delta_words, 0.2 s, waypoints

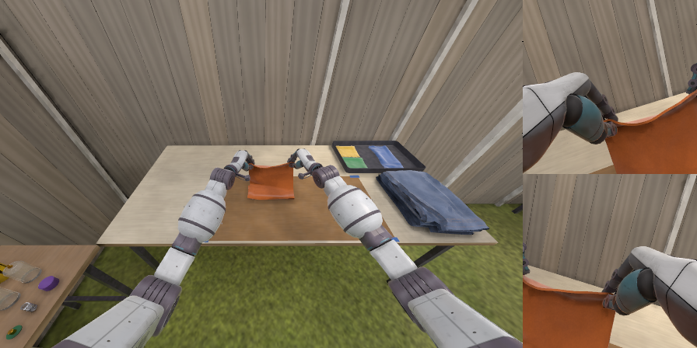R 163 588 744, -39 75 54, 0 -59 81, 0, tips 21 49 154, 31 66 156, 6 66 153. L -57 594 740, 39 74 54, 1 59 -81, 0, tips 21 -47 153, 31 -65 155, 6 -67 153. Base. Head 0 42. Camera 1550, 0 67 74, 100 0 0

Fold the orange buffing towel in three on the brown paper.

R right 1 down 23 away 11 tipaway 0t502517494i498486494m500499499 L left 1 down 19 away 11 open 1t502486495i498510496m500499500 B500500500 E500500
